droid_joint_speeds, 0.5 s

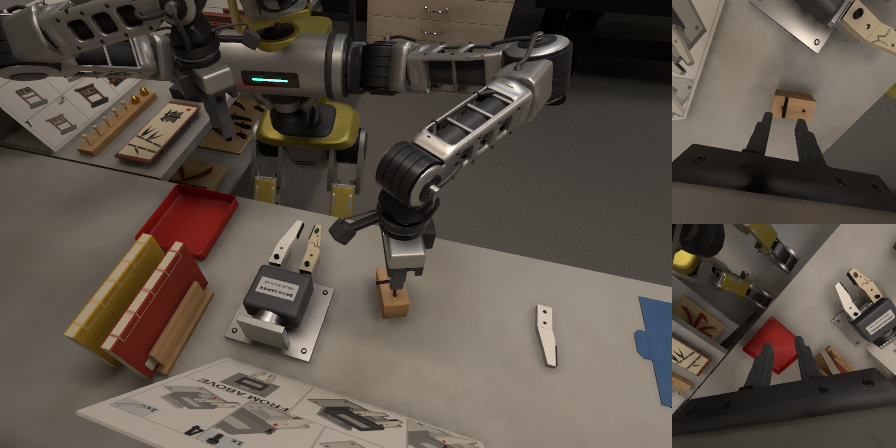R joints 118 24 -74 117 126 -101 141, 261 -47 241, 0 0 -100, 66 75 0, 30. L joints 124 54 -118 99 108 -87 142, 447 283 126, 1 0 -100, -98 -21 -1, 33. Torso joints 254. Base. Camera 774 269 638, -62 -14 -77, -18 98 -4

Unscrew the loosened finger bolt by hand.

[-0.02, -0.04, -0.05, -0.05, -0.05, 0.03, 0.04, 0.73, -0.07, 0.05, 0.11, -0.11, -0.04, -0.10, -1.90, 0.70, 0.002, 0.000, 0.000, 0.000]
